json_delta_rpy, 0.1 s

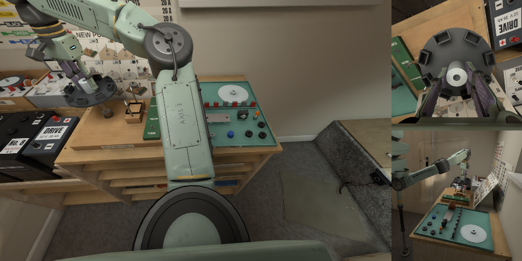R 683 351 189, 0 0 -100, 33 94 0, 35. Base. Head -3 52. Camera 232 -4 468, 62 -4 -78, -6 -100 0

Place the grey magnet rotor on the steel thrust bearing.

{"arm": {"position": {"x": 1.2, "y": -0.9, "z": -3.2}, "rotation": {"roll": 0.0, "pitch": 0.0, "yaw": -1.0}, "grip": 0.22}}
